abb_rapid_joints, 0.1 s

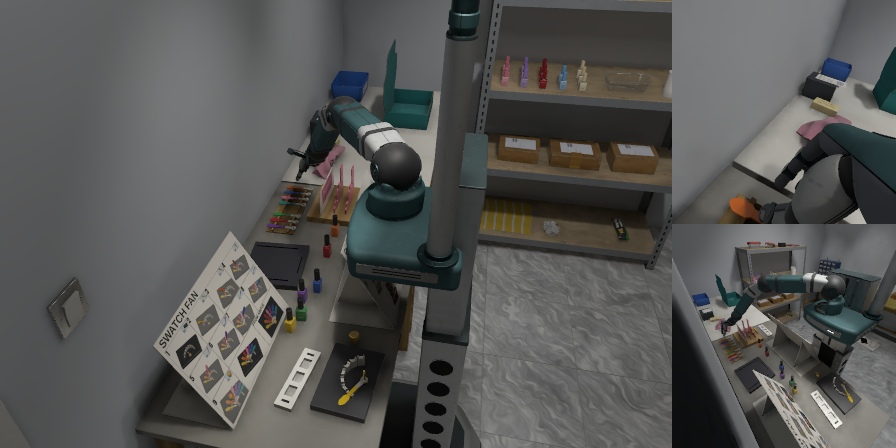R joints 57 86 54 -4 40, 499 -607 76, 45 2 -89, 4 -100 -1, 10, tips 15 29 125, 16 65 126, 7 43 74. Torso joints 837. Base. Camera -74 1110 1193, 20 -77 -60, -97 -23 -3
MoveAbsJ [56.7,86.3,53.8,-4.2,40.2], vmax, fine, tool0;
g_MoveTo 10.0;
Set_thumb [15.4,28.8,124.7];
Set_index [15.7,64.6,125.5];
Set_middle [6.6,43.2,74.4];
Set_torso [836.6];
Set_base [0.0,0.0,0.0];

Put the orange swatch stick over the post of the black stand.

MoveAbsJ [56.6,88.7,51.3,-4.1,40.2], vmax, fine, tool0;
g_MoveTo 10.3;
Set_thumb [15.5,28.5,124.8];
Set_index [15.7,64.9,125.6];
Set_middle [6.5,43.1,73.7];
Set_base [0.2,0.0,0.0];
